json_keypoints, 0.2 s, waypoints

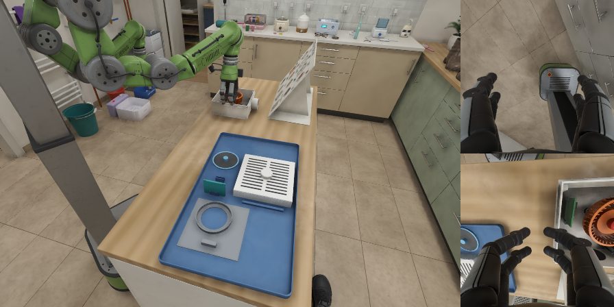R 516 -243 108, -10 -7 -99, 82 56 -12, 20, tips 19 -18 147, 18 18 146, -18 19 146, -18 -18 146. L 373 268 56, 0 0 -100, 0 -100 0, 126, tips 18 74 147, 18 -74 147, -18 -74 147, -18 74 147. Base. Camera -90 -942 581, 51 58 -64, 76 -65 1
{"right": {"points": [528.1, -234.3, 227.0, 499.6, -253.9, 110.3, 532.8, -231.5, 105.4], "thumb": [18.6, -18.3, 146.5], "index": [18.4, 18.1, 146.4], "middle": [-18.4, 18.6, 146.2], "ring": [-18.4, -18.3, 146.3]}, "left": {"points": [372.8, 268.0, 176.2, 372.6, 194.9, 56.3, 372.6, 341.0, 56.1], "thumb": [18.4, 74.0, 146.6], "index": [18.4, -74.1, 146.5], "middle": [-18.4, -74.1, 146.5], "ring": [-18.4, 74.1, 146.5]}, "base": [0.0, 0.0, 0.000]}

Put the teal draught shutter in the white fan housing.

{"right": {"points": [499.0, -284.0, 224.0, 471.3, -303.1, 107.0, 505.3, -279.8, 102.5], "thumb": [18.6, -18.8, 146.3], "index": [18.4, 18.6, 146.4], "middle": [-18.4, 19.1, 146.1], "ring": [-18.4, -18.7, 146.3]}, "left": {"points": [372.6, 267.6, 176.4, 372.5, 194.5, 56.4, 372.6, 340.6, 56.4]}, "base": [0.0, -0.1, 0.000]}
